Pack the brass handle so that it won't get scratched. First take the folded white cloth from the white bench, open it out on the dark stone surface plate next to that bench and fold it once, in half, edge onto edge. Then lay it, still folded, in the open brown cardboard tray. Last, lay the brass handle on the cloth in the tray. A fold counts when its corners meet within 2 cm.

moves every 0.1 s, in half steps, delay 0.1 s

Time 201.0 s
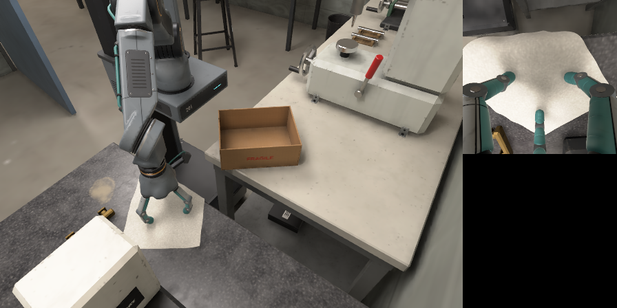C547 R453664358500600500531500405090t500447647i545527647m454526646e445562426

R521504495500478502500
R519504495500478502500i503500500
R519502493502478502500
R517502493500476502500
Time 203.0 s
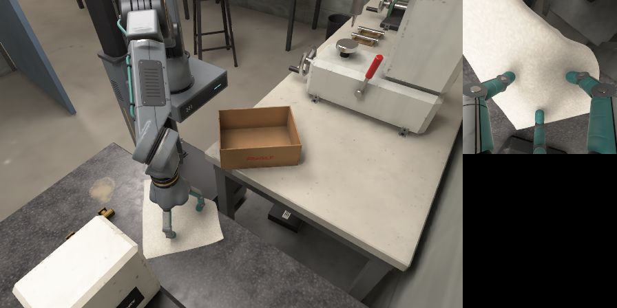C547 R460664351500600500581500441092t500447647i547529647m454526646e449569422

R496504490500478502500
R494504491500478502500
R494502491500478502500i499497501m500501501
R495502493500478500500i498497501
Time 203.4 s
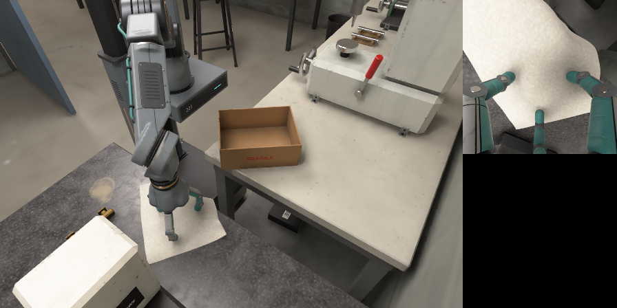C547 R460664349500600500588500452092t500447647i548528646m454526646e449570421

R497504492500480500500
R497504494500484500500i497497500m499502500
hold
hold
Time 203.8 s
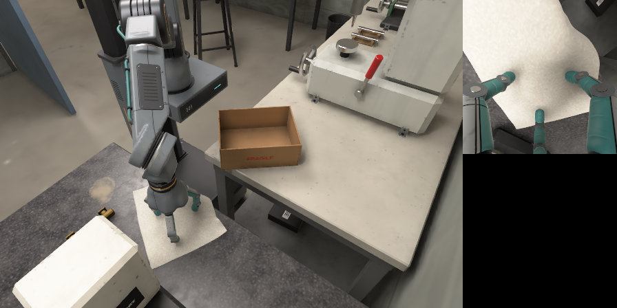C547 R459664348500600500592500461090t500447647i547527647m455526647e449571420

Ri498498500
R500504502500500502500i498498500
hold
hold
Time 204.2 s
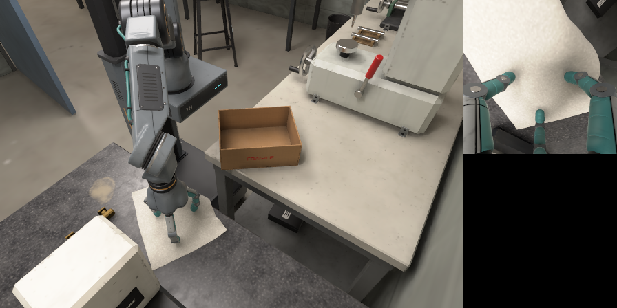C547 R459664348500600500593500462090t500447647i546526646m454526647e449571420

R500486500
R498472500i498499500
R498460500i499500500
R498458502i501501500m500499500
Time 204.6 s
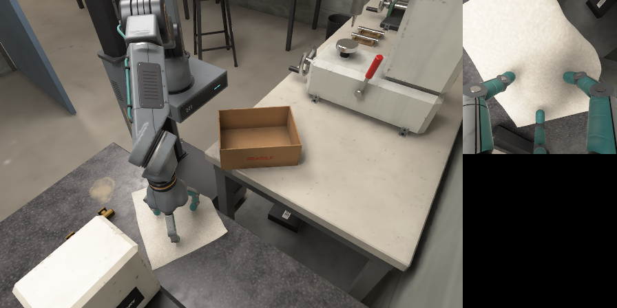C547 R459662348500600500593500462089t500447647i545525646m454527647e449571420

R500468502i501502500
hold
Ri501501500
hold
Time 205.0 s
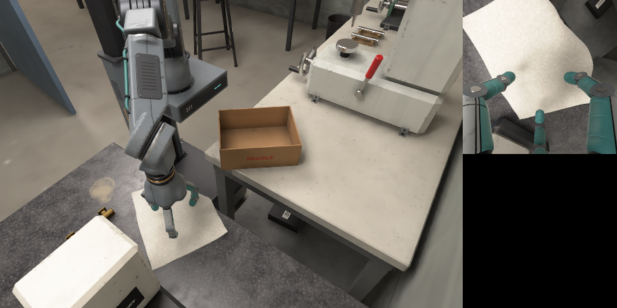C547 R459657348500600500593501462090t500447647i545526646m454527647e449569422

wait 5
R499500504500508500500t500497500i503501500m498501500
R497500509500516500500
R496502513500522500500i502501500
R496502515500526500500i501501500m499501500
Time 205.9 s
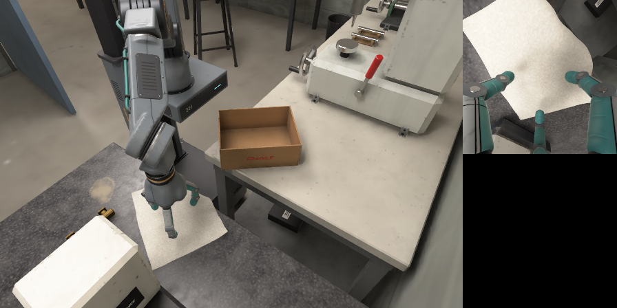C547 R459657348499600500591501459094t500445647i547527647m453527647e449569422

R496502515498528500500
R496502515498530500500
R496502515500530500500
R496504515500530500500
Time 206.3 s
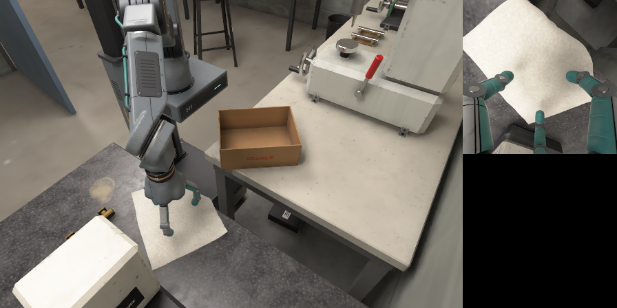C547 R459658350499600500584500445096t500444647i548528647m452528647e448566423

R498504514500528498500
R498506514500526498500
R498514511500522500500
R497522509500516500500
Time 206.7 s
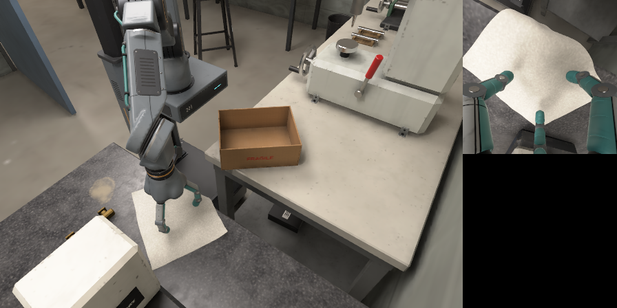C547 R458659353500600500574500432096t500444647i548528647m452528647e448565424

R499520506
hold
hold
hold
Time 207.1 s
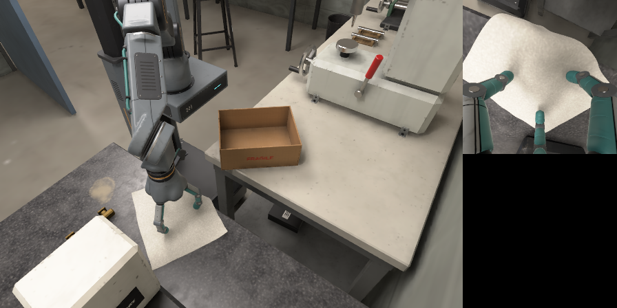C547 R458662354500600500569500427096t500444647i548528647m452528647e448565424

hold
R500500500
R500504500
R500508500
R500510502500502500500
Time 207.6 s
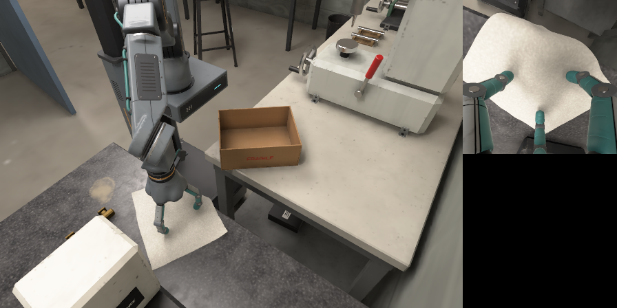C547 R458663354500600500569500428096t500444647i548528647m452528647e448565424

R500510502
R500510502
R500512502
R500498502
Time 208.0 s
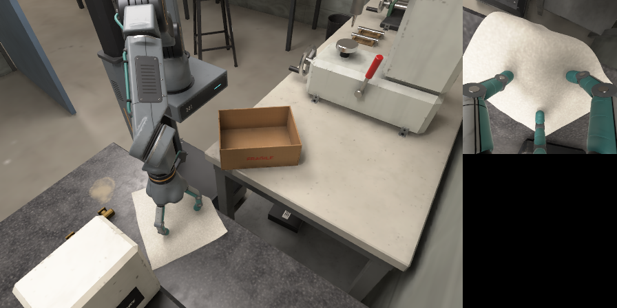C547 R458664354500600500568499427096t500444647i548528646m452528647e448566423

hold
hold
hold
hold
hold
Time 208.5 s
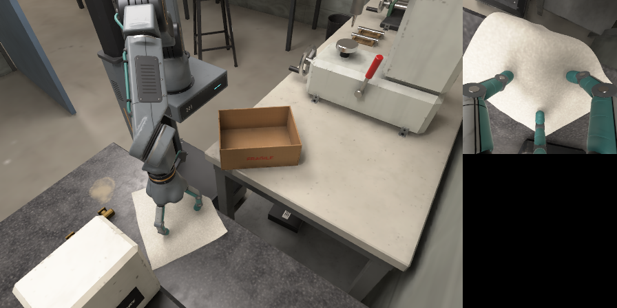C547 R458664354500600500568500427096t500444647i548528646m452528647e448566423

R500500500
R500502500
R500504500
hold
R500504502i500501501
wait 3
R500506500500494502500
R500506498500490502500
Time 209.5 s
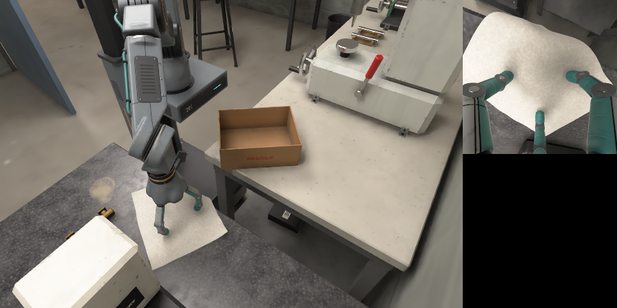C547 R458664354501600500568499427096t500444647i548528647m452528647e448566423

R501506496500486502500i501501500
R501504494500484502500
R501506494500484502500
R501506496500484502500
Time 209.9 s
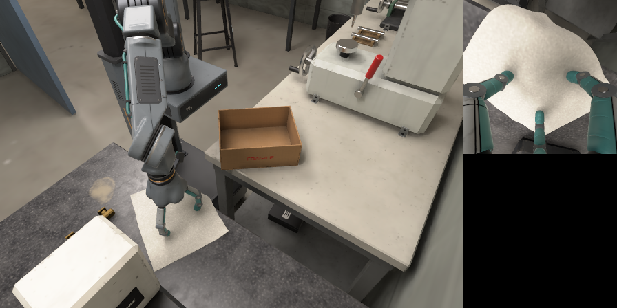C547 R458664353501600499574499432096t500444647i548529647m452528647e448566423

R501506496502484502500i501500500
R501506496502484502500
R501506494500482502500i501499500m500501500
R503506495500482502500
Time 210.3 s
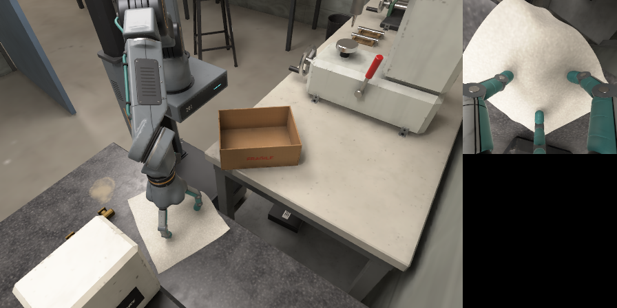C547 R458664352501600500579499439096t500444647i549530646m452527646e448568422

R503504495500482502500i500498500m499502500
R501506496502484502500i500497501m499503500
R501506494502484502500
R501504494502484502500
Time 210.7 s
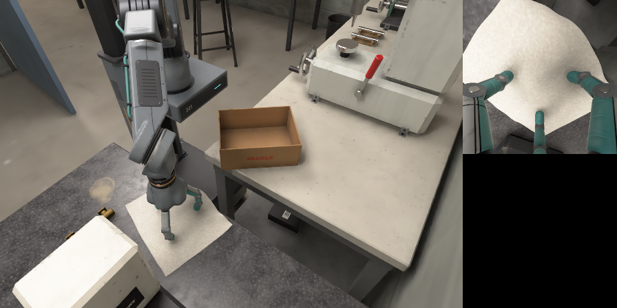C547 R459664351500600500584500446097t500444647i549529646m451528646e448568422

R501506494500482502500i500497501m500502501
R501506496500482502500
R499506496500482502500
R499506496500482502500i499496500
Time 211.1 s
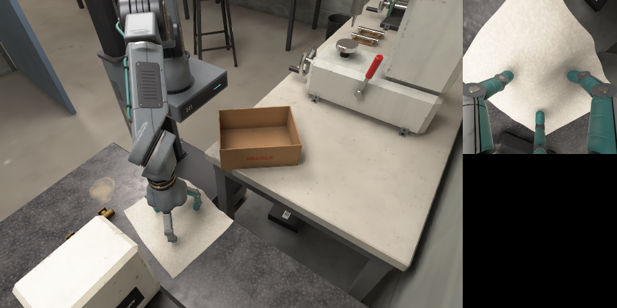C547 R459664349500600500589500454097t500444647i549529647m451528647e449570421

R499506496500482502500m500501500
R501506496500484502500
R501506496502484502500
R501506496502486502500
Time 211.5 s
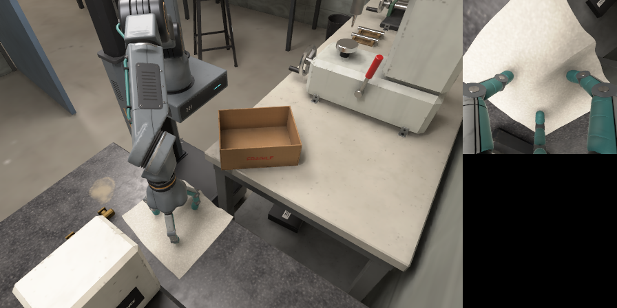C547 R459664349501600500593499463097t500444647i549528646m451528647e449570420

hold
R500506500500494502500i498498501
hold
hold
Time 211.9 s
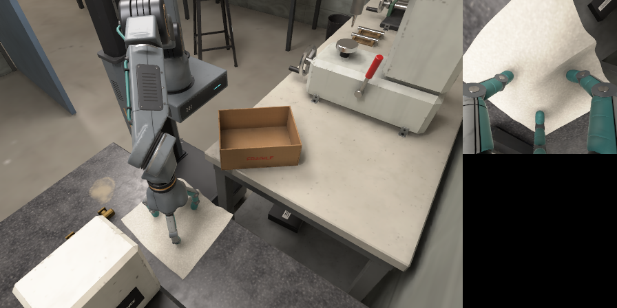C547 R459664348500600500595500467096t500444647i549527647m452528646e449571420

hold
R500486500i498499500
R500472500
R500458500
R500456502i500501500m500499500
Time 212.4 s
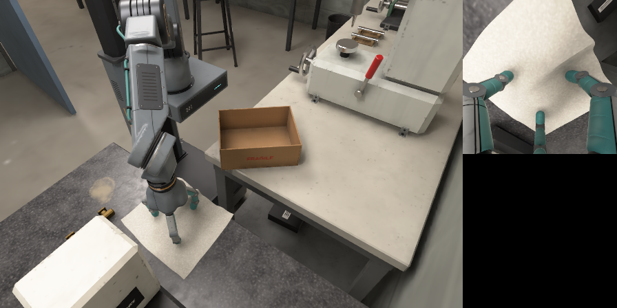C547 R459663348500600500595500468096t500444647i548527647m451529647e449571420

R500466502i501501500
Ri501501500
Ri501501500
hold
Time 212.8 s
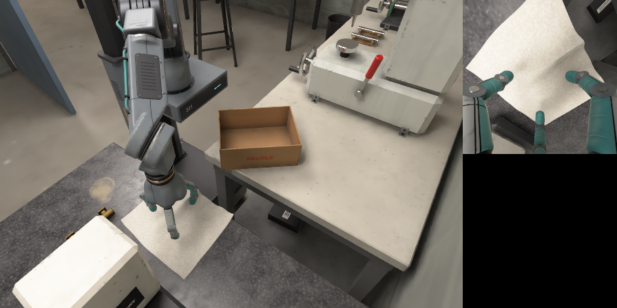C547 R459657348500600500595500468096t500444647i548527647m451528647e449569422

hold
R501492504500510500500t500494500i506504500m495503500
R503484508500520500500t500480500i516509500m485509500
R506474511500532500500t500480501i520511500m481511500
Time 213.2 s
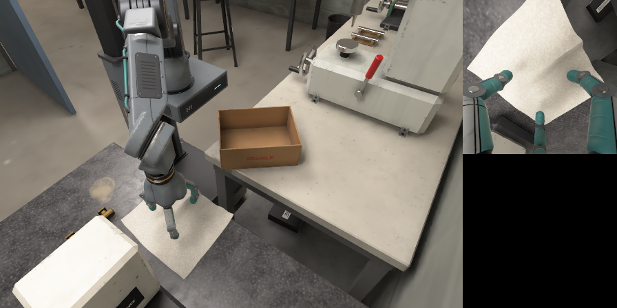C547 R459657348500600500594501466104t500440647i552530647m448530647e449569422

R508468515500540500500
R511464517500546500500t500493499
R511464519500548500500t500495499
R511464517498548500500t500497499
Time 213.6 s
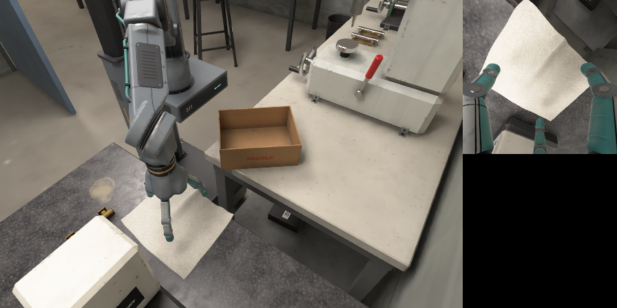C547 R461652350500600500584500445142t500421647i569540647m431540647e449566424

R511466517498548500500t500501500
R511468519496546499500t500501500
R513472520494546499500
R514474522492546499500
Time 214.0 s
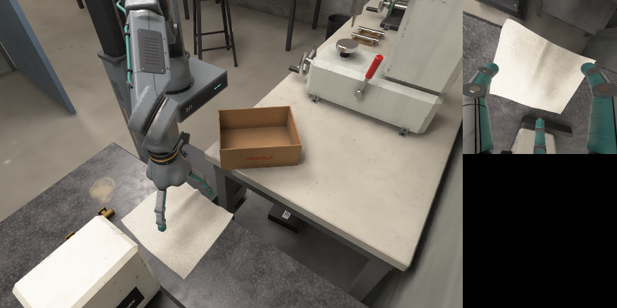C547 R463647353500600499566499425142t500420646i570540647m431540647e450561427

R514478522490546500500
R514484524488546500500
R514486524486544500500
R516490526484544501500
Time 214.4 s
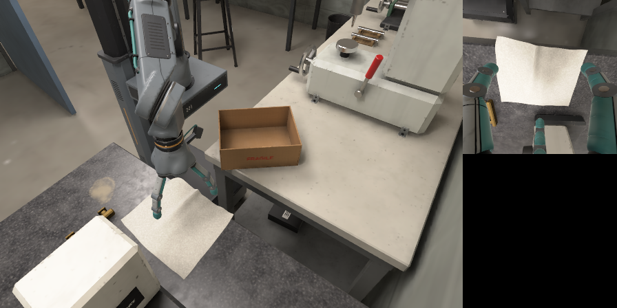C547 R465644356499600493544494410142t500420646i570540647m431540647e451555433

R516494526482544501500
R516498526478542501500
R518500525478542503500
R519500527478542503500
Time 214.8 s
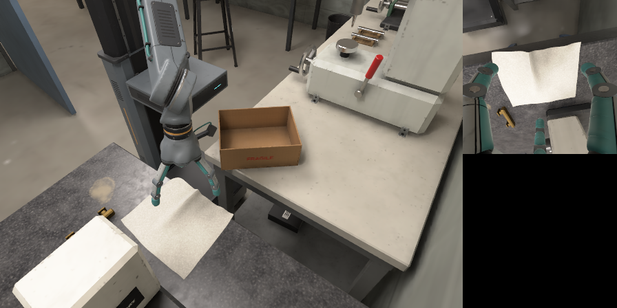C547 R467643360495598483521484404142t500420646i570540647m431540647e452549439

R518500525478542503500
R518500525476542502500
R518502525476542502500
R518502525476542502500
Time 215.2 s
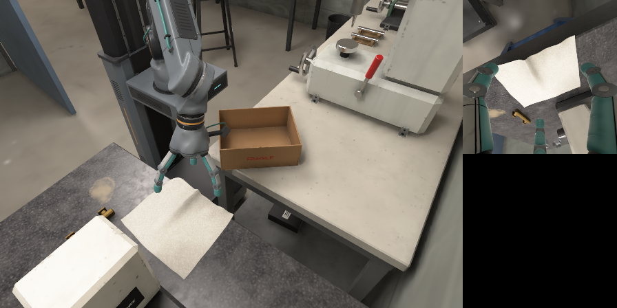C547 R470643364488595473498472404142t500420646i570540647m431540647e455545445

R518502525478540503500
R516506524476540504500
R516510522476538504500
R513516520474536504500
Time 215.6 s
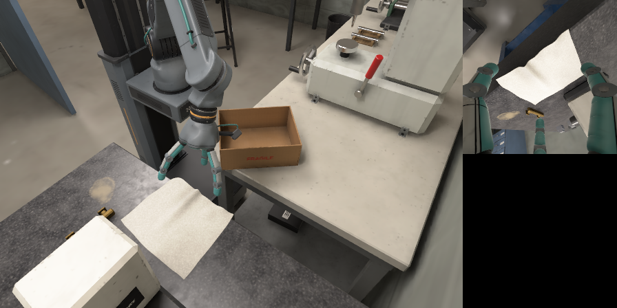C547 R473644367479591464478460411142t500420646i570540647m431540647e459543450

R513522516475532506500
R508528515473528506500
R508534513471524509500
R506542509471520509500
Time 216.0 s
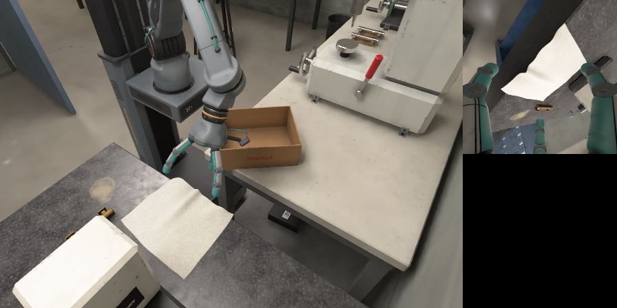C547 R474648370469584456464447423142t500420646i570540647m431540647e464544451

R503550506471516511500
R502554502471512511500
R500556500470508513500
R500558500470506513500
